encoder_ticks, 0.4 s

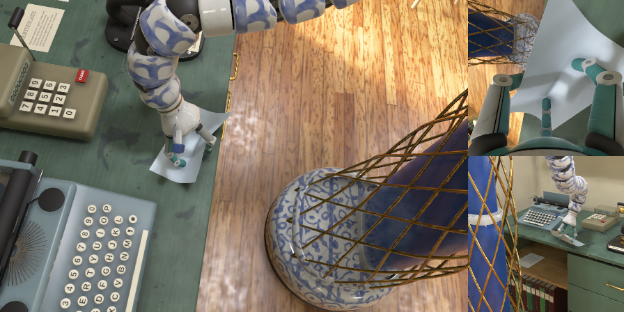R joints 1 13 -10 9 -1 -35 33, 598 43 808, -46 14 -88, 84 -26 -48, 72, tips 0 -22 147, 48 26 147, -48 28 145. Torso joints 822. Camera 575 457 1664, -6 -43 -90, -99 -11 12
2060,2199,1931,2156,2042,1653,2427,72,0,-22,147,48,26,147,-48,28,145,822

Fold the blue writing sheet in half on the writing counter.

2064,2206,1932,2142,2050,1663,2426,57,0,3,134,47,29,146,-47,25,148,821
